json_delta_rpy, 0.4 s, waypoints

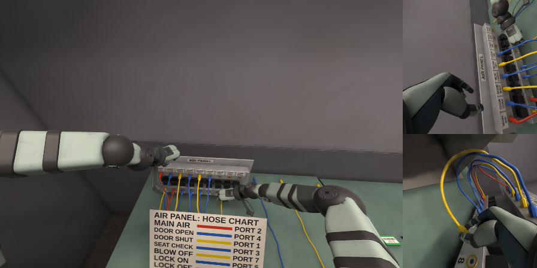R 537 -59 889, 27 15 -95, -7 99 14, 2, tips 14 29 104, 14 51 105, 6 38 52, -9 37 47. L 499 172 1200, 37 30 -88, -74 67 -8, 17, tips 12 -19 105, 13 -60 105, 5 -36 62, -8 -34 55. Base. Camera 143 9 1598, 81 9 -58, 11 -99 0

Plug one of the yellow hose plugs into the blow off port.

{"right": {"position": {"x": 6.7, "y": 20.6, "z": -4.2}, "rotation": {"roll": -0.1, "pitch": 0.1, "yaw": 0.0}, "grip": 0.00, "thumb": {"thumb_x": 0.9, "thumb_y": 10.2, "thumb_z": -3.1}, "index": {"index_x": 1.3, "index_y": -10.1, "index_z": -3.3}, "middle": {"middle_x": 0.0, "middle_y": -0.5, "middle_z": 0.3}, "ring": {"ring_x": 0.0, "ring_y": -0.4, "ring_z": 0.0}}, "left": {"position": {"x": -1.8, "y": 8.4, "z": 0.4}, "rotation": {"roll": -0.1, "pitch": 0.2, "yaw": 2.7}, "grip": 0.22, "thumb": {"thumb_x": -0.3, "thumb_y": 0.2, "thumb_z": 0.0}, "middle": {"middle_x": -0.1, "middle_y": 0.2, "middle_z": 0.7}, "ring": {"ring_x": -0.2, "ring_y": -0.1, "ring_z": -0.8}}, "base": {"forward": 0.0, "left": -0.3, "turn_left": 0.0}}
